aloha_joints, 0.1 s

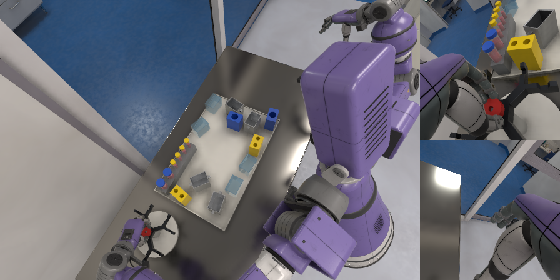R joints 6 65 65 115 71 -106 12, 322 -518 283, 0 0 -100, 96 -27 0, 96, tips 15 -12 123, 21 106 124, 4 106 125, -12 107 122. L joints 133 88 -116 79 124 -68 -65, 426 493 147, 0 0 -100, -67 74 0, 23, tips 17 -28 124, 25 -65 126, 7 -67 125, -10 -43 55. Torso joints 466. Base. Camera 150 319 1030, 34 -25 -91, -76 -65 -11
[2.328, 1.544, -2.017, 1.380, 2.167, -1.186, -1.132, 0.24, 0.017, -0.028, 0.124, 0.025, -0.065, 0.126, 0.007, -0.067, 0.125, -0.010, -0.043, 0.055, 0.099, 1.139, 1.142, 2.012, 1.238, -1.848, 0.213, 1.00, 0.015, -0.012, 0.123, 0.021, 0.106, 0.124, 0.004, 0.106, 0.125, -0.012, 0.107, 0.122, 0.466, 0.000, 0.000, 0.000]

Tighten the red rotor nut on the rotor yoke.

[2.212, 1.330, -2.003, 1.056, 2.354, -1.510, -1.694, 0.09, 0.015, -0.050, 0.117, 0.023, -0.053, 0.122, 0.006, -0.057, 0.122, -0.010, -0.043, 0.055, 0.099, 1.140, 1.141, 2.013, 1.238, -1.848, 0.215, 1.00, 0.015, -0.012, 0.123, 0.021, 0.106, 0.124, 0.004, 0.106, 0.125, -0.013, 0.107, 0.122, 0.466, 0.000, 0.000, 0.000]
